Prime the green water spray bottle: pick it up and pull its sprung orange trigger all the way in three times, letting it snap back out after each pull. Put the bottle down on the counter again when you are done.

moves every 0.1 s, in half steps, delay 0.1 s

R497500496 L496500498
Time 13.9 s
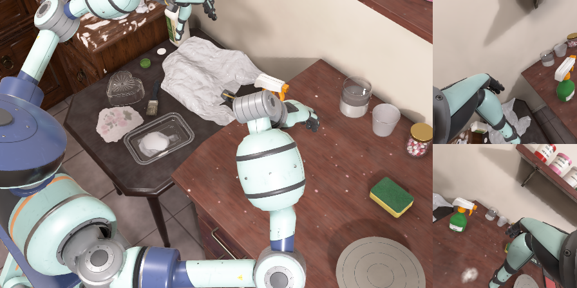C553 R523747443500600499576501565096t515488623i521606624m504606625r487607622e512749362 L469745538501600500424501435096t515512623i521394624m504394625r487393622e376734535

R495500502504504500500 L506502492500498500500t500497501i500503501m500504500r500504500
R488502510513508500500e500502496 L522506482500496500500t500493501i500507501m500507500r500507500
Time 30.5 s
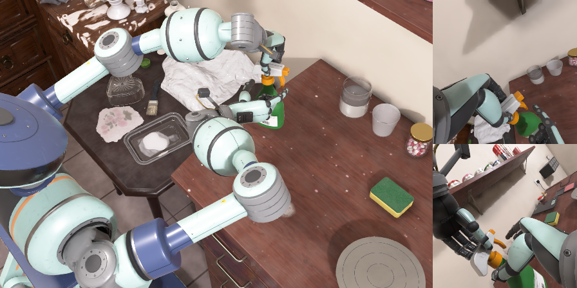C553 R515765496541518590591496459054t515500625i515595626m506543573r490540565e505732395 L518755506499600500444500417018t515473624i519440626m505440625r487442621e423729495

R464502424m500500501e507496468 L503552486506500505500
R469504440e502488479 L499552493
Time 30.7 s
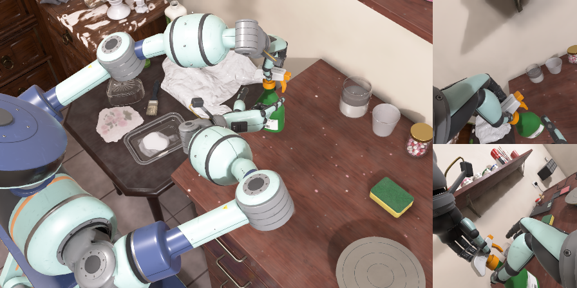C553 R511765488540518590591496460057t515498625i515597626m506543574r490540566e506731391 L519759504497600503444501417018t515473624i519440626m505440625r487442621e425730493

R476506457e495484491 L495540497
R485502477e495486502 L492526498500500500500
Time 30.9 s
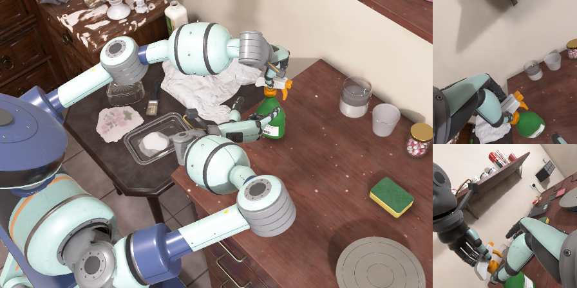C553 R508766481540517590591496460057t515497625i515596626m506543574r490540566e506729387 L520765504495600504444501417018t515473624i519440626m505440625r487442621e426734493

Re500500504 L491518496
L494510495
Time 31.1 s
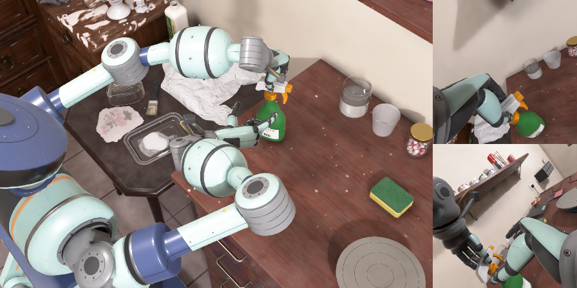C553 R507766478540517590591496460057t515497625i515596626m506543574r490540566e505727387 L520768504495600504444501417018t515473624i519440626m505440625r487442621e425735495

L494504495
L493502496
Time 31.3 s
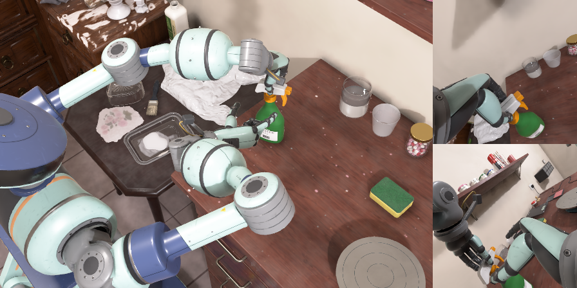C553 R507766478541518590591496460057t515497625i515596626m506543574r490540566e505726387 L520770504496600504444501417018t515473624i519440626m505440625r487442621e425736495

hold
hold
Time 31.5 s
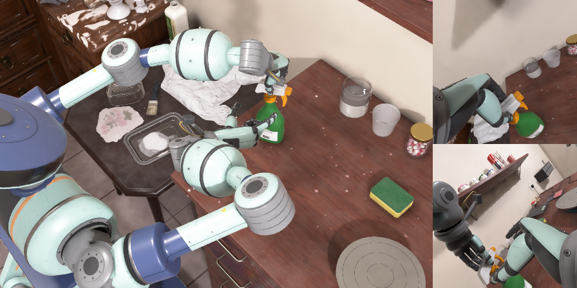C553 R507766478541517590591496459057t515497625i515596626m506543574r490540566e505727387 L520770504496600504444501417018t515473624i519440626m505440625r487442621e425736495

hold
hold
hold
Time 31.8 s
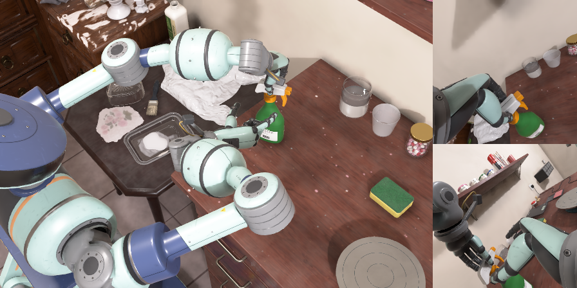C553 R507766478541517590591496459057t515497625i515596626m506543574r490540566e505727387 L520770504495600504444501417018t515473624i519440626m505440625r487443621e425736495

hold
R498500499
Lt504465486i500523490m499505498
hold
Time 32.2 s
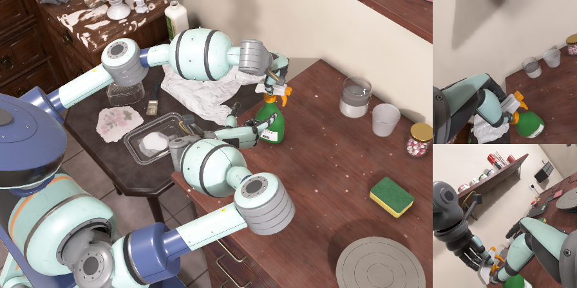C553 R507766478541517590591496459057t515497625i515596626m506543574r490540566e505727387 L520770504495600504444501417018t515473624i519440626m505440625r487443621e425736495

Li499522491
Li496518493
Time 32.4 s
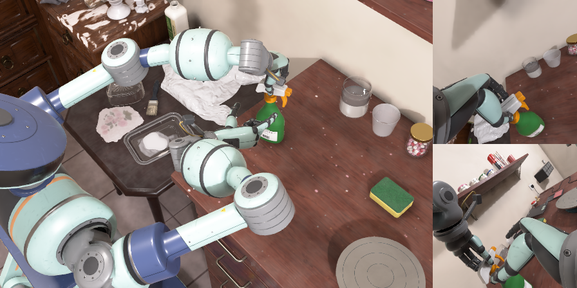C553 R507766478541517590591496459057t515497625i515596626m506543574r490540566e505727387 L520770504495600504444501417018t516473624i525440626m503440625r487442621e425736495

L496506496t501481495i497509497m500502499r500503499
Lt500501500i501500500m501500500r500501500
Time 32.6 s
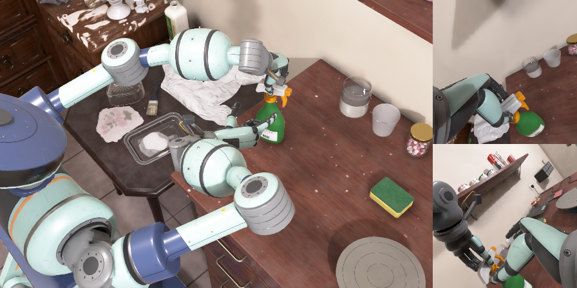C553 R507766478541518590591496459057t515497625i515596626m506543574r490540566e505727387 L520770504495600504444501417018t516473624i524440626m503440625r487442621e425736495

Li501500500m501500500r500499500
Li501500500m500499500
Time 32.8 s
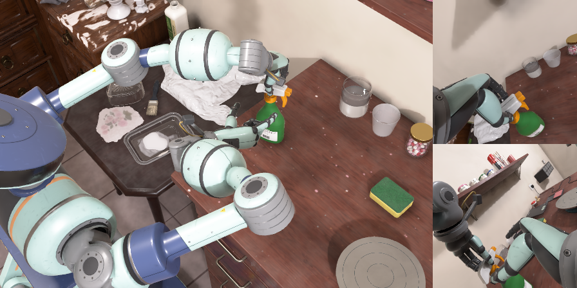C553 R507766478541517590591496459057t515497625i515596626m506543574r490540566e505727387 L520770504495600504444501417020t516474625i524439626m503440625r487441621e425736495

Lt500500499i500499500r500499500
Lm499498500r500499500
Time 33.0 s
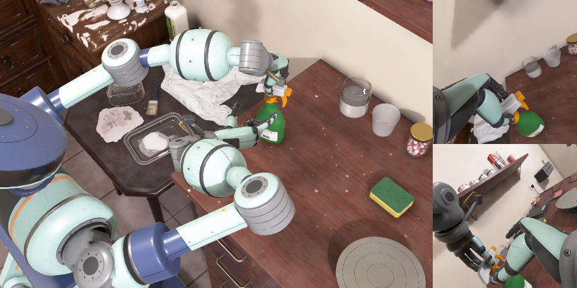C553 R507766478541518590591496459057t515497625i515596626m506543574r490540566e505727387 L520770504495600504444501417022t516476625i525439626m504439626r487441621e425736495

R496498498 L493492496t500504500i500495499m500495500r500495500
L493478496t500506500i500490499m500491500r500490500
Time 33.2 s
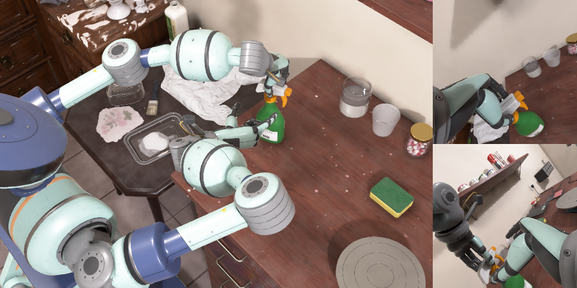C553 R507767478541518590591496459057t515497625i515596626m506543574r490540566e505727387 L520771504495600504444501417023t516476624i525438626m503439626r487440622e425737495

L495456497t500507500i498488499m501489500r500487500
L493432496t499507500i497489500m501489500r500487500
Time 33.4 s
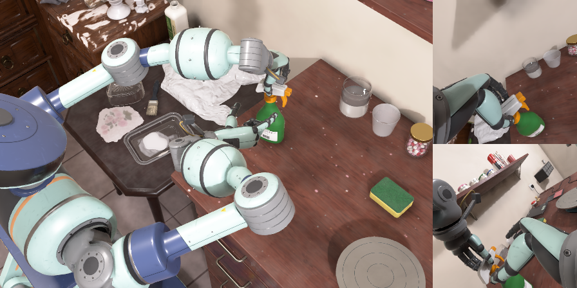C553 R507766478541518590591496459057t515497625i515596626m506543574r490540566e505727387 L520768504495600504444501417034t516480624i525431625m503432626r487433622e425736495

L491420496t499508500i497490500m500489500r500488500
L489420495t500509500i498490500m500489500r500489500
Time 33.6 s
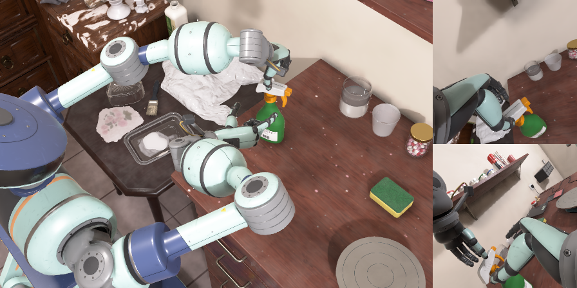C553 R507767478541518590591496459057t515497625i515596626m506543574r490540566e505727387 L520760504495600504444501417045t515484624i522424625m504425626r487425622e426733492

L490442497t500510500i499490500m500489500r500489500
L490472497t500508500i500491500m500491500r500491500
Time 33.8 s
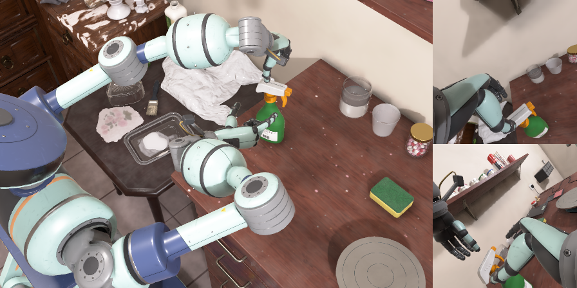C553 R507766478541517590591496459057t515497625i515596626m506543574r490540566e505727387 L520754504495600504444501417054t515489624i521419625m504420626r487419622e426728488

hold
Lt500501500
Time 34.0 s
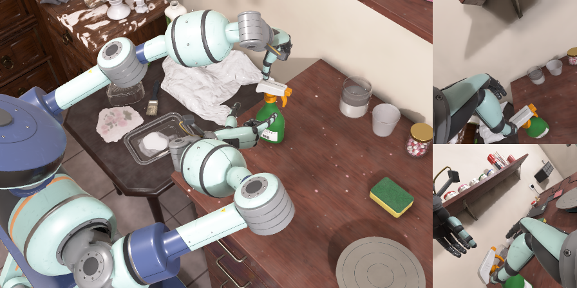C553 R507766478541517590591496459057t515497625i515596626m506543574r490540566e505727387 L520750504495600504444501417069t515495624i521412625m504412626r487412622e427727485

hold
hold
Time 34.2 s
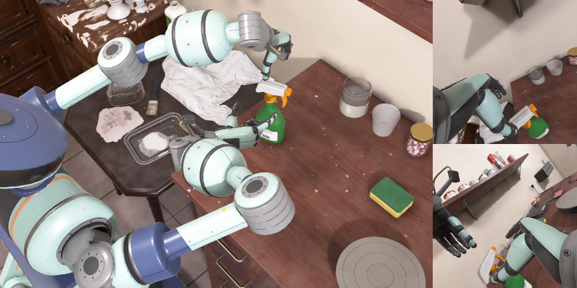C553 R507767478541518590591496459057t515497625i515596626m506543574r490540566e505727387 L520750504495600504444501417070t515496624i521411625m504411626r487411622e427727485

hold
hold
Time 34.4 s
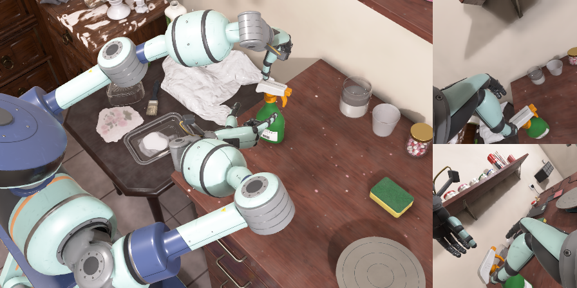C553 R507766478541518590591496459057t515497625i515596626m506543574r490540566e505727387 L520750504495600504444501417070t515496624i521411625m504411626r487411622e427727485

hold
hold
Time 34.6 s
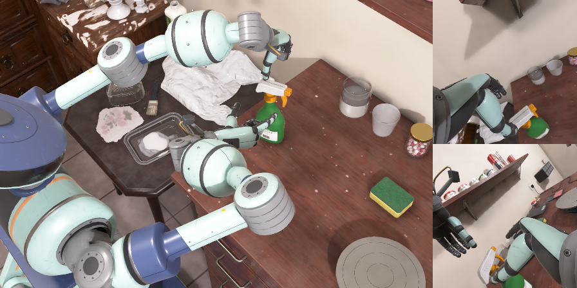C553 R507766478541518590591496459057t515497625i515596626m506543574r490540566e505727387 L520750504495600504444501417070t515496624i521411625m504411626r487411622e427727485

hold
hold
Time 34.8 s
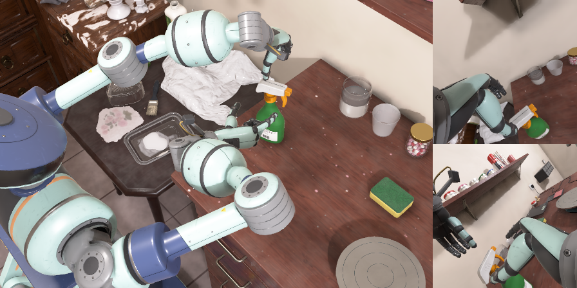C553 R507767478541518590591496459057t515497625i515596626m506543574r490540566e505727387 L520750504495600504444501417070t515496624i521411625m504411626r487411622e427727485

hold
hold
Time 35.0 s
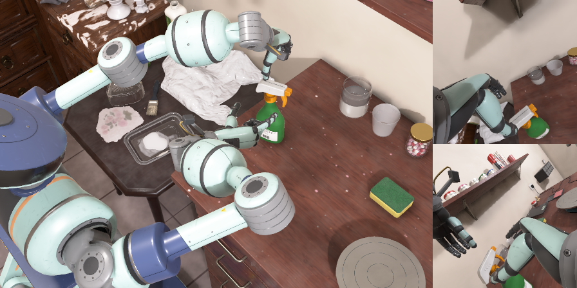C553 R507766478541518590591496459057t515497625i515596626m506543574r490540566e505727387 L520750504495600504444501417070t515496624i521411625m504411626r487411622e427727485

hold
hold
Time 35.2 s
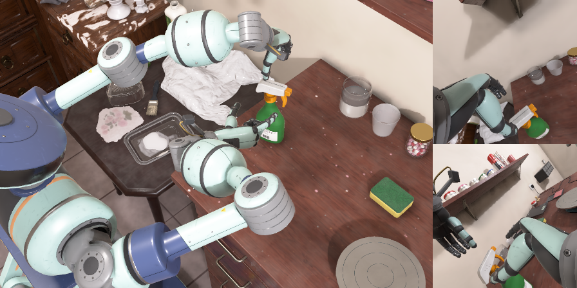C553 R507766478541517590591496459057t515497625i515596626m506543574r490540566e505727387 L520750504495600504444501417070t515496624i521411625m504411626r487411622e427727485

done
